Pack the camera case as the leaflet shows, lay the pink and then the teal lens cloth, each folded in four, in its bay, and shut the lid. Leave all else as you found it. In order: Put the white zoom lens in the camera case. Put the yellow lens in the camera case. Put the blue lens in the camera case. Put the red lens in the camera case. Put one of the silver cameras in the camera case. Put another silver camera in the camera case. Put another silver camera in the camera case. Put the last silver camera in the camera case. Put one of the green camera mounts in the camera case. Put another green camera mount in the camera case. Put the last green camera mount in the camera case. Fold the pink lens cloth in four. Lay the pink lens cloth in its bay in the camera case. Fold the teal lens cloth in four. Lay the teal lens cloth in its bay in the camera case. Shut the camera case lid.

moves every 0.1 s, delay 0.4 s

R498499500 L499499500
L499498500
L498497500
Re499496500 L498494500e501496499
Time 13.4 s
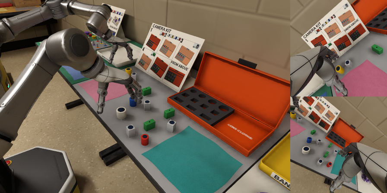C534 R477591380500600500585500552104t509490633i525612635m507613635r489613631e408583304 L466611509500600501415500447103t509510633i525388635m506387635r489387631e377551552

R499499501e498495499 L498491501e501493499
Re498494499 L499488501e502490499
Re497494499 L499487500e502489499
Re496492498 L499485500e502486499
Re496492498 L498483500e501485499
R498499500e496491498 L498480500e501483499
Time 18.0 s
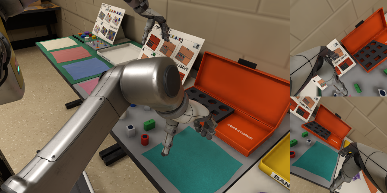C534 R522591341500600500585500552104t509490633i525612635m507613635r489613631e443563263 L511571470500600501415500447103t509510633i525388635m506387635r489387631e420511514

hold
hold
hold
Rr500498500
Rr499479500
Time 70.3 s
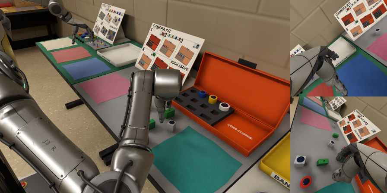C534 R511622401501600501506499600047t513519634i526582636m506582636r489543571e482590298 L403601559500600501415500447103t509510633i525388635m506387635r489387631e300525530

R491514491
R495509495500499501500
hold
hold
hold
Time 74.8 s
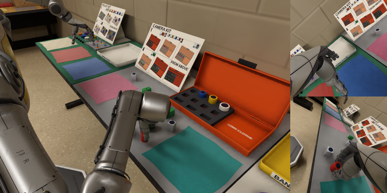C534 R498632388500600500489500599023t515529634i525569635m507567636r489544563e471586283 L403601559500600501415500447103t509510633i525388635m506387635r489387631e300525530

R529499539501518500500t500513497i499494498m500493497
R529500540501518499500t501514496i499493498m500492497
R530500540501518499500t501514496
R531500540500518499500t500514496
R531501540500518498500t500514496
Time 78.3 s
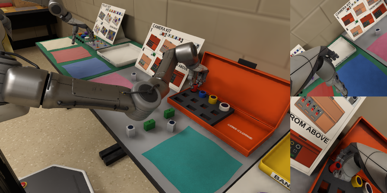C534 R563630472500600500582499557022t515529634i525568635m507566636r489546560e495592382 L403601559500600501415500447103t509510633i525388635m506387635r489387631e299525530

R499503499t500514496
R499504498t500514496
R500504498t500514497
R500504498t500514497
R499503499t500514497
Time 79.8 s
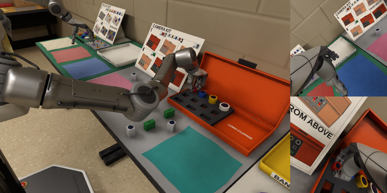C534 R563636472500600500582500557022t515529634i525568635m507566635r489546560e494594383 L403601559500600501415500447103t509510633i525388635m506387635r489387631e299525530

Rt500504500i500499500m500498500
Rt500500501i500501500m500501500
Rt500499500
Ri500501500m500501500
Rt500499500i500501500m500501500
Rt500497500i500503500m500503500
Rt499493500i500507500m500510500r500499503
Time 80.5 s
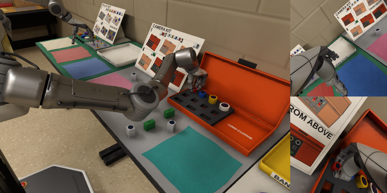C534 R563635473500600500582500557025t515527635i526569635m507567636r489546560e494594383 L402601559500600501415500447103t509510633i525388635m506387635r489387631e300525530

Rm500512499r500499506
Rt499494499i500504500m500510499r500499506
Rt499496500i500504501m500508501r500499506
Rt500501500i500504500r500499505
Rt500503501i500505501r500499504
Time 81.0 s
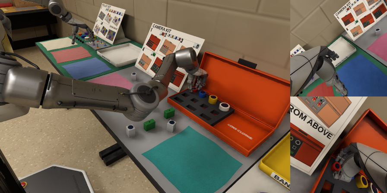C534 R563636473500600500582500557034t514523634i526574635m507573635r489546562e494594383 L403601559500600501415500447103t509510633i525388635m506387635r489387631e300525530

Rt501504501
Rt500503500m500505502
Ri500505501
Rm500505502
Ri500506501m500505502
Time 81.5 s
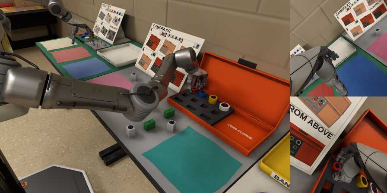C534 R563635472501600500582499557039t514521634i525576635m507578634r489544570e494594383 L402601559500600501415500447103t509510633i525388635m506387635r489387631e300525530

R500497498
R500491498i501506500m500505502
R499483498
R497478497i501500500m500498500
R497483497i500497500m500496499
R498493498500500501500i500496500m500496499
hold
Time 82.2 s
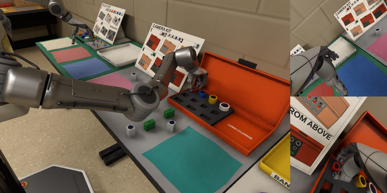C534 R563633472501600500582499557042t514524634i526581636m507582636r489544571e494594383 L403601560500600501415500447103t509510633i525388635m506387635r489387631e300525530

hold
R489492489500499500500t500498500i500502500m500501500
R477485481500498500500t499495500i500505500m500505500
R465485478500495500500t499495500i500505500e504511466
R457488482500492500500
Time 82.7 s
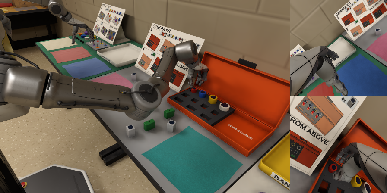C534 R562628472500600500582500557038t514524634i526578636m507578636r489544571e495592382 L403601560500600501415500447103t509510633i525388635m506387635r489387631e299525530

R452492489500489501500
R450495497499487501500t500499500
R449498503499486501500
R450500507499485501500
R452500511500485502500
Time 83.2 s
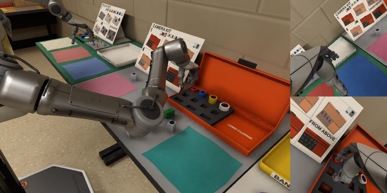C534 R544622464501600501576498565049t513519634i526583636m507583636r489544571e496598366 L402601559500600501415500447103t509510633i525388635m506387635r489387631e299525530

R454499517500485502500
R459499525500486501500
R463499532500486501500
R467499536500487501500
R469499537500488500500e496492532
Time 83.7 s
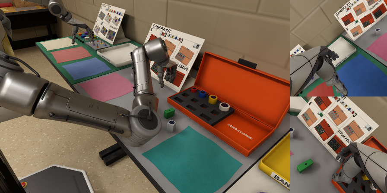C534 R521622468501600501559499581049t513518634i526583636m507583636r489544571e494602364 L402601559500600501415500447103t509510633i525388635m506387635r489387631e300525530

R471498538501488500500
R472498538501488500500
R471499539501488500500
R471500538501488500500
R471501537501489500500
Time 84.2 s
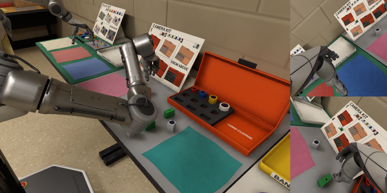C534 R501622488500600500536500593049t513518634i526583636m507583636r489544571e492600380 L403601560500600501415500447103t509510633i525388635m506387635r489387631e300525530

R473503534501490500500
R478508527501493500500
R485511519501496500500
R492512511
R497509506
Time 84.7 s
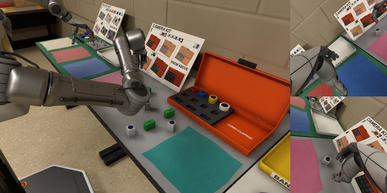C534 R486623508500600499516501599049t513518634i526583636m507583636r489544571e486596398 L403601560500600501415500447103t509510633i525388635m506387635r489387631e300525530

R499505502
hold
hold
hold
R500503498500499500500
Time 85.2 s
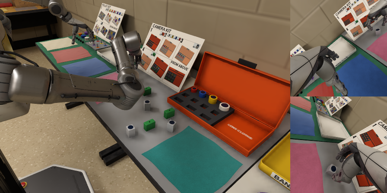C534 R482628515500600500512500599049t513518634i526583636m507583636r489544571e482597403 L403601559500600501415500447103t509510633i525388635m506387635r489387631e300525530

R500508497
R500514497
R500516497
R499514497
R499511498501500500500
hold
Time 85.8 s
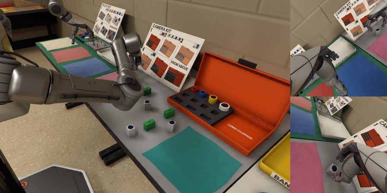C534 R482631514500600500511500599049t513518634i526583636m507583636r489544571e481599403 L402601560500600501415500447103t509510633i525388635m506387635r489387631e300525530

hold
hold
hold
hold
hold
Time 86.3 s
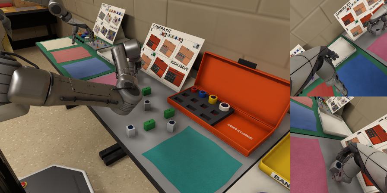C534 R482637514500600500511500599049t513518634i526583636m507583636r489544571e480602402 L403601559500600501415500447103t509510633i525388635m506387635r489387631e300525530

hold
R500499499
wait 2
Rt500502500i500498500m500498500
Rt501505500i500494500m500494500
Rt501505500
Rt501505500i500494500m500494500
Rt501504500i500494500m500494500
Rt501504500i500494500m500494500
Rt501504500i500494500m500494500
Rt501504500i500494500m500494500
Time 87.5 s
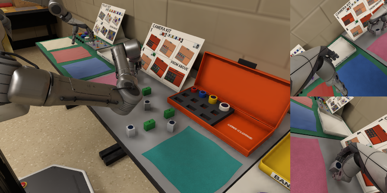C534 R482637514500600501511499599038t514523634i526577636m507577636r489544571e480602402 L403601559500600501415500447103t509510633i525388635m506387635r489387631e300525530

Rt501504500i499494500m500494500
Rt500503499i499498499m500498499
Rt501510498i499496499m500497498r500500498
Rt501515496i499494498m500495497r500500497
Rt501515496m500494497r500500497
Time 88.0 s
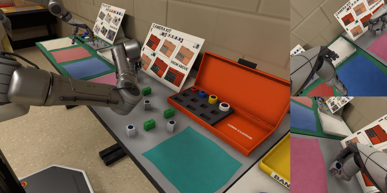C534 R482637514500600501511499599026t515527634i526569636m507569636r489544571e480602402 L403601559500600501415500447103t509510633i525388635m506387635r489387631e300525530

Rt501516496i499492497m500492497r500500497
Rt501515496r500500497
Rt501515497r500500497
Rt501515496i499492498r500501497
R500497499t501515496r500501497
R500494498t501515496r500501497
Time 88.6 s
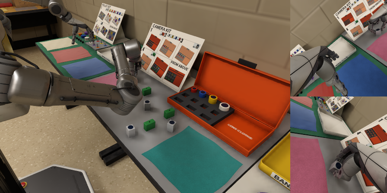C534 R482637514500600501511499599024t515528634i526569635m507569635r489544567e480602402 L403601559500600501415500447103t509510633i525388635m506387635r489387631e300525530

R500489498t501515496
R500481498t501515496r500501498
R500473498t501515496
R505468493500502500500t501515496r500501499
R512467487500505500500t501515496
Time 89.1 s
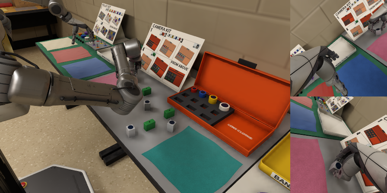C534 R482635514500600501511499599024t515528634i526569636m507569635r489545561e481601402 L403601559500600501415500447103t509510633i525388635m506387635r489387631e300525530

R522477478500509500500t501515496m499492497
R530489470499513500500t501515496
R534497466499514500500t501515496e513503474
R534498465500514500500t501515496e512503474
R535500465500515500500t501515496e510504474
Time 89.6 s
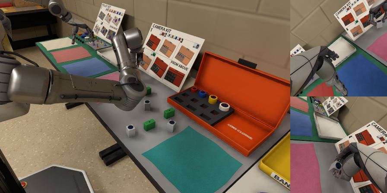C534 R487621509500600501519499598024t515528634i526569636m507569635r489546560e485596399 L402601560500600501415500447103t509510633i525388635m506387635r489387631e300525530

R535500465500515500500t501515497
R534500465499514500500t501515497
R534499466499514500500t501515496
R533499466500515500500t501516496
R534499465500515500500t501516496
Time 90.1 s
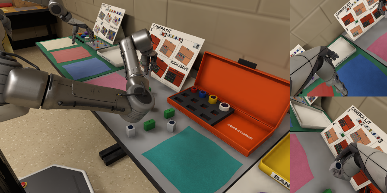C534 R504620493500600501542499591024t515528634i526569636m507569635r489546560e490598387 L403601559500600501415500447103t509510633i525388635m506387635r489387631e300525530

R536500467499514500500t501515496
R539499471499513499500t501515496
R541499477500511499500t501515496
R542500481500510500500t501515496
R542502483500509500500t501515496
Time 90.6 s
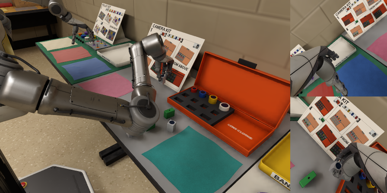C534 R522621476500600501564499577024t515528634i526568636m507569635r489546560e494600374 L403601559500600501415500447103t509510633i525388635m506387635r489387631e299525530

R538506485500508499500t501515496
R527511490500506499500t501515496
R515516495t501515496
R506515498500501499500t501515496e499503501
R502511499t501515496
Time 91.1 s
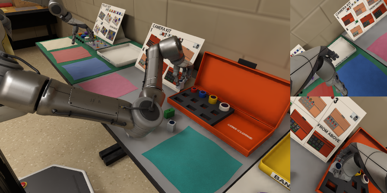C534 R544622465499600500577500563024t515528634i526568636m507569635r489546560e496598369 L403601559500600501415500447103t509510633i525388635m506387635r489387631e299525530

R500505499t501515496
Rt501515496
Rt501515496
Rt501515496
R500499499t501515496m499493498
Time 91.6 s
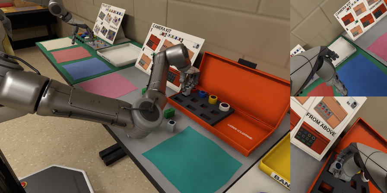C534 R551629463500600500580500560024t515528634i526568636m507569635r489546560e496599368 L403601559500600501415500447103t509510633i525388635m506387635r489387631e299525530

R500500500t501515496
R499502501500501500500t501516496
R499503501t501516496m500493497
R499504500t501515496
R499504499t501515496
R500504498t501515496
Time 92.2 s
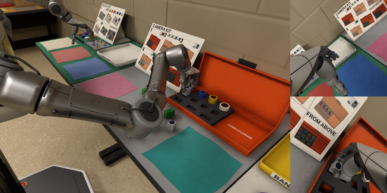C534 R551629464500600500580500560024t515528634i526568636m506569636r489546560e496599368 L403601559500600501415500447103t509510633i525388635m506387635r489387631e299525530

R500505498t501515496i499493498
R500504499t501516496
R500504499501500500500t501516496
R500503499t501515496
R500504499t501515496
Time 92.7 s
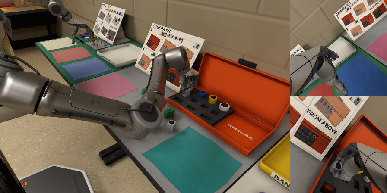C534 R551632464500600500581500559024t515528634i526568636m507568635r489546560e495600369 L403601559500600501415500447103t509510633i525388635m506387635r489387631e299525530

R500503499t501516496
R500502499t501516496
Rt501516496
Rt501516496
Rt501516496
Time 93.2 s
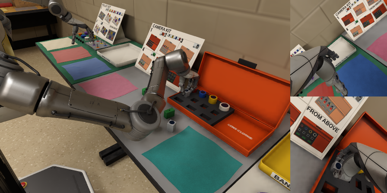C534 R551635464500600501581500559024t515528634i526568636m507568635r489546560e494601369 L402601559500600501415500447103t509510633i525388635m506387635r489387631e299525530

Rt500512497i499495498m500495498
Rt500504499i500498499m500498499
Rt500499500i500501500m500501500
hold
Ri500501500m500501500
Rt500500499i500501500m500501500
Rt500498500i500503500m500503500
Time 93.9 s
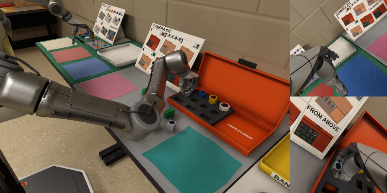C534 R551635464500600501581500559026t515527634i526568635m507569635r489546560e494602369 L403601559500600501415500447103t509510633i525388635m506387635r489387631e299525530

Rt499494500i500508500m500508500r500499503
Rt499496500r500498506
Rt500498500r500497507
Rt500502500i499501500r500499506
Rm500502500r500500505
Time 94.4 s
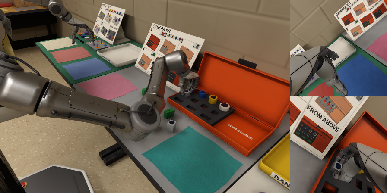C534 R551635464500600501581499559030t514525634i526571635m507571636r489546560e494602369 L403601559500600501415500447103t509510633i525388635m506387635r489387631e299525530

Rt500502500m500502500
Rr500500502
hold
Rm500502500
R499496499
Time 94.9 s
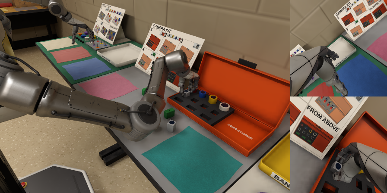C534 R551635464500600501581499559038t514523634i525577635m507577635r489544569e494602369 L402601559500600501415500447103t509510633i525388635m506387635r489387631e299525530

R499491499m500503501
R497483498500499500500m500501501
R494477496500498500500m500499500
R494480496
R497490498500499500500
hold
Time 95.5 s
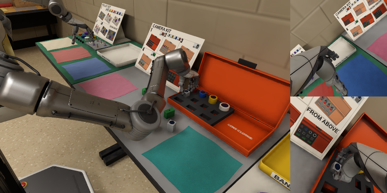C534 R551633464500600501581499559039t514523634i525577635m507579636r489544571e494601369 L403601560500600501415500447103t509510633i525388635m506387635r489387631e299525530

hold
hold
hold
R486495492500494500500t500497500i500503500m500503500
R473491486500488500500t499496500i500505500m500505500
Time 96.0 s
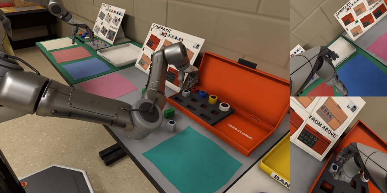C534 R549627464501600500579499561038t514523634i525577635m507578635r489544571e496599368 L403601559500600501415500447103t509510633i525388635m506387635r489387631e299525530

R467492483500484500500m500504500
R468496485500482501500e501501474
R470499486500481501500t500499500
R472499487500481501500
R472499488500481501500
R471499488500481501500
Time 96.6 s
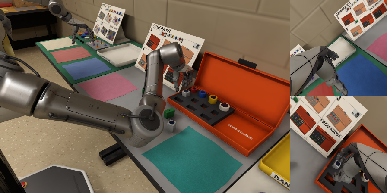C534 R540624459501600500570499572046t514520634i525582635m507582635r489544571e496601360 L403601559500600501415500447103t509510633i525388635m506387635r489387631e299525530

R471498487500481501500
R472498486500481501500
R472499487500481501500
R472499487500481501500
R472499487500481501500
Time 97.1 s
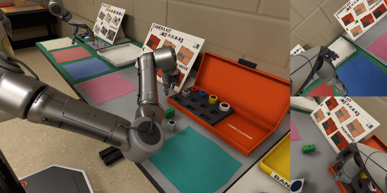C534 R525624453501600501542499591047t513519634i525582635m507583635r489544571e496601348 L403601559500600500415500447103t509510633i525388635m506387635r489387631e300525530

R474500487500482501500
R477505488500485501500
R480509489500489501500
R486510493
R492508496
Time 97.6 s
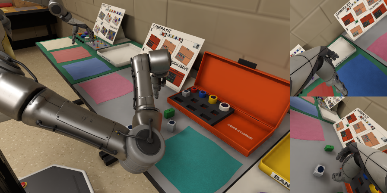C534 R510624447501600500509499600047t513519634i525582635m507583635r489544571e495600338 L403601559500600501415500447103t509510633i525388635m506387635r489387631e300525530

R496505498
hold
hold
hold
R500503499500499500500
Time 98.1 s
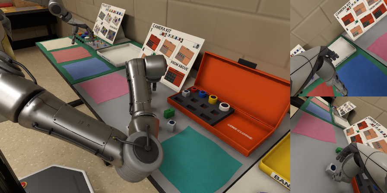C534 R501628442500600500493500600047t513519634i525582635m507583635r489544571e493601334 L403601559500600501415500447103t509510633i525388635m506387635r489387631e300525530

R499508499
R499513499
R499516499
R500514499
R500509499
R500504499
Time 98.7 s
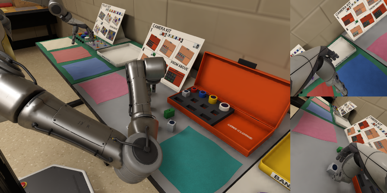C534 R501630442500600500492500600047t513519634i525582635m507583635r489544571e493602334 L403601559500600501415500447103t509510633i525388635m506387635r489387631e300525530

hold
hold
hold
Rt501503500i500497500m500497500
Rt501505500i500495500m500495500
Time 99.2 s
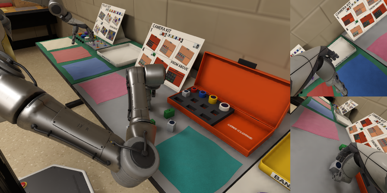C534 R501637442500600500492500600047t513519634i525582635m507583635r489544571e491605333 L403601559500600501415500447103t509510633i525388635m506387635r489387631e300525530

Ri500495500m500495500
Rt501504500i500495500m500495500
Rt501503500i500495500m500495500
Rt501503500i500495500m500495500
Rt501503500i500495500m500495500
Rt501504500i500495500m500495500
Ri500495500m500495500
